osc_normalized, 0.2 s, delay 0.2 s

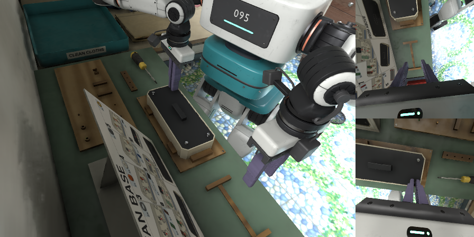R 281 -111 59, -1 0 -100, -33 -94 1, 8. L 443 281 154, 0 0 -100, -94 33 0, 45. Base. Camera 765 289 583, -54 -40 -74, -67 74 9

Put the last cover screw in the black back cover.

[0.000, 0.000, 0.000, 0.000, 0.000, 0.000, 0.64, 0.000, 0.000, 0.000, 0.000, 0.000, 0.000, 0.29, 0.000, 0.000, 0.000]
